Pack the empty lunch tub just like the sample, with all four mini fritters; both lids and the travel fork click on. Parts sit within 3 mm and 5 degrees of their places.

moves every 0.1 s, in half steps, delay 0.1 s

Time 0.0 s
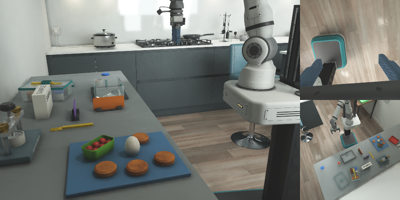C518 R532535595501600500492500600110e594439538

hold
B501500498
B502500492
B504500483
B507500470
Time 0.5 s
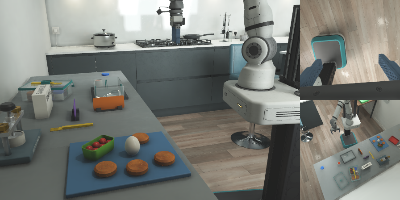C518 R531535596500600500493500600110e594439538

R500500502 B509500459
B511499448
B514499436
B517498426
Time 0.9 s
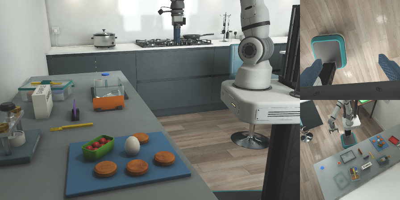C518 R534535603500600500501500600110e592439539

R499502502 B518499418
B519498409
B521496400
R499502504 B523495395
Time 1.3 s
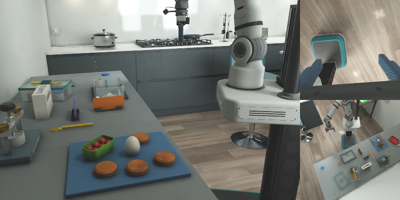C518 R542535617500600500518500598110e588439545

B521497392
B523495389
B528490396
R492512520 B524495409
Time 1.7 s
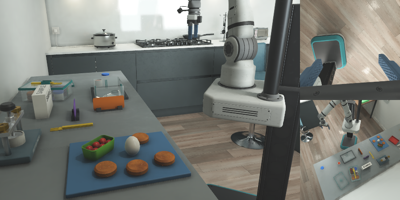C518 R562534637500600500544500590110e586439554

B521498404
B523492410
B523488417
B519494421
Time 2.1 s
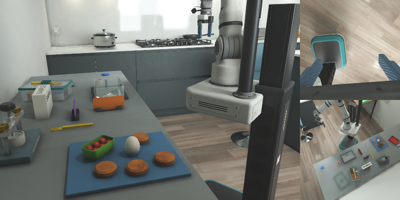C518 R582536652500600499565500576110e585439564

B522491421
B523486433
B518490438
R498494490 B516491437
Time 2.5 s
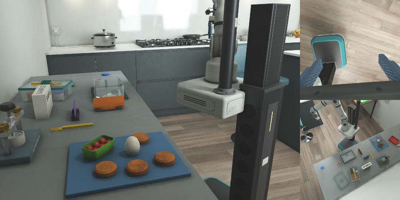C518 R603537659500600498581501559110e586439573

B515487447
B513486452
B509488455
B508486462
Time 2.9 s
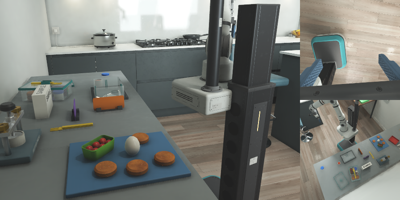C518 R618536660500600499589501545110e587439579

B506483475
R502506510 B502484481
B500484486
R497496495 B498483493
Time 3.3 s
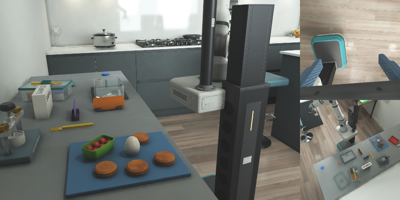C518 R623535659500600499592500539110e588439582

B498483500
R499502502 B500483509
B503483521
B506484536
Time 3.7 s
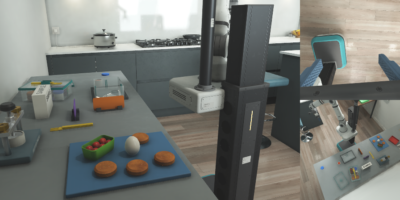C518 R622535660500600500592500539110e587439583

B508484554
R499500502 B510484569
R498500500 B512485584
B514486598
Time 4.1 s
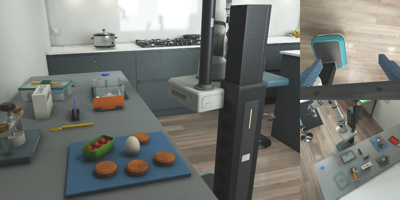C518 R613535666500600500590500544110e584439586

R496500501 B516487610
R497500503500498500500 B517488622
B518489632
B519491640
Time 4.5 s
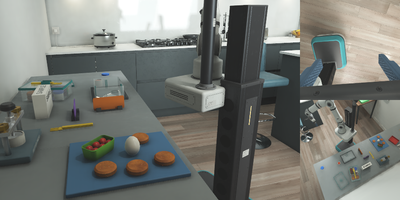C518 R591535676500600500581500559110e575439592

R498500499 B520492648
B520495652
B521497653
B521498653
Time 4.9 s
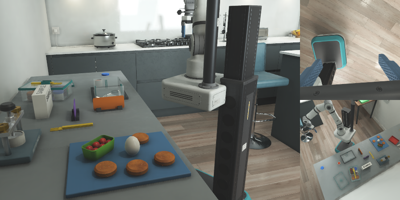C518 R556535683500600500565500576110e561439597

B521501649
B522504644
B522506638
B521506632
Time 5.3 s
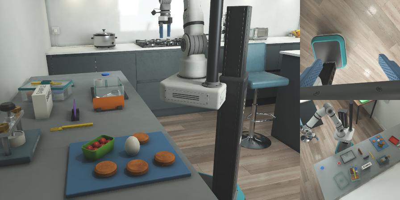C518 R517535680500600500542500591110e546439599

B522509622
B526514604
B522509587
R506500507 B516506574
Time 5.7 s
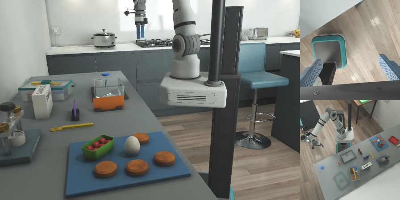C518 R478535663501600500514500599110e529439595

B515511557
B513513544
R497500495 B509511538
B507512532
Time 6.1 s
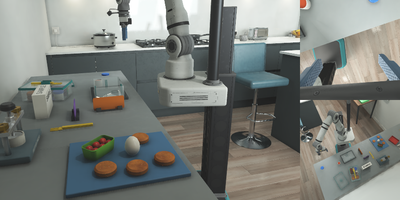C518 R457535651501600500496500600110e518439592

R502500501500502500500 B505515519
R494500493 B502514513
R503500505
hold
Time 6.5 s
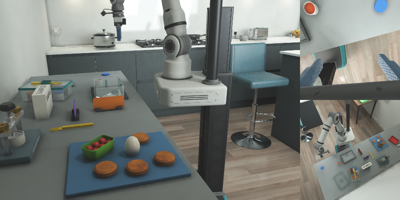C518 R451536647501600500492500600110e514439590

hold
hold
hold
hold
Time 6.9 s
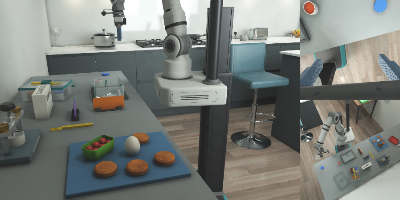C518 R451535648501600500492500600110e514439590

hold
hold
R497504503500496500500 B500500500
R494510508500490500497
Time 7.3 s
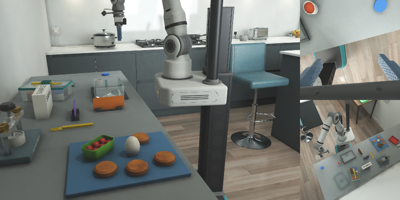C518 R451535648501600500492500600110e514439590

R486516511500482500500
R486520518500478500494
R482526521500472500500
R476532522500466500497
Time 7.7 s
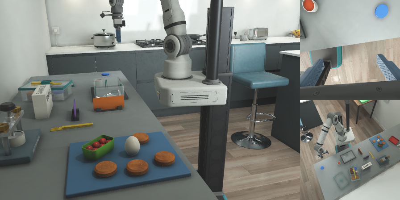C518 R449539650501600500479500598104e510440593

R475534524500464500500
R477534524500464500497
R475534524500464500500
R473534525500464500497
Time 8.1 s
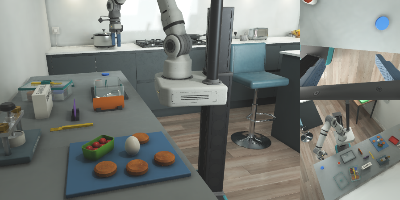C518 R444546655501600500454501589098e504443599

R475534526500464502500
R477534526500464502500
R477534526500464500500
R473534525502464500495
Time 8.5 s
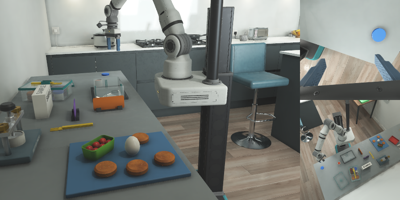C518 R438553661501600500433501574095e498447605

R473534525502464500500
R475534524500464502497
R477534524500464502500
R477534524500464500497
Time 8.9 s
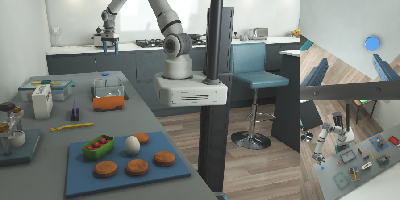C518 R433560666500600500416500554087e491453611

R475532524500464500500
R477534524500464500497
R477534526500464500500
R477534526500464500497
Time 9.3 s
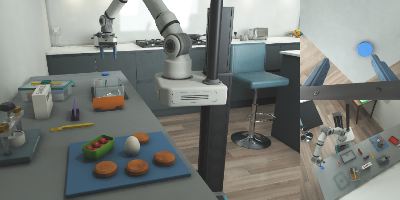C518 R428568671501600500405501530081e486458616

R475534524500464502500
R475534524500466502500
R478528521500470500500
R481524517500474500497
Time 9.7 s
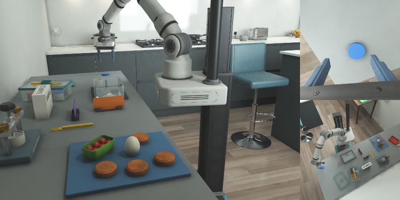C518 R423575676500600500400500505078e480465622

R486518511500480500500
R492512508502486501500
R495506505
R499502502500498500500
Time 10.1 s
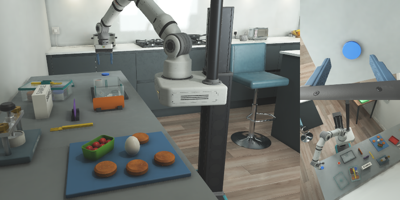C518 R420578678500600501400500492075e477469624

hold
hold
hold
hold
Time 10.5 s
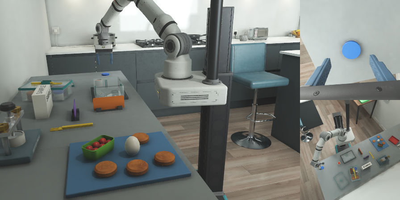C518 R420578679500600500400500492075e477470625

hold
hold
hold
hold
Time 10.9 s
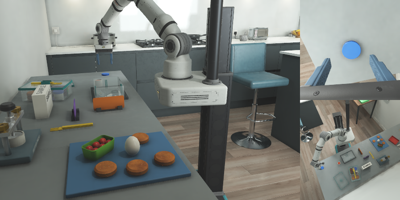C518 R420578678500600501400500492075e477470625

hold
hold
hold
hold
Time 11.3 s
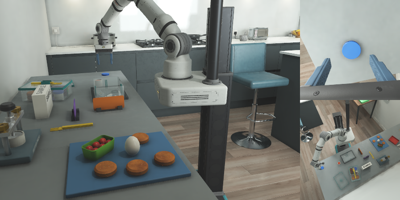C518 R420578678500600501400500492075e477470625

hold
hold
hold
hold
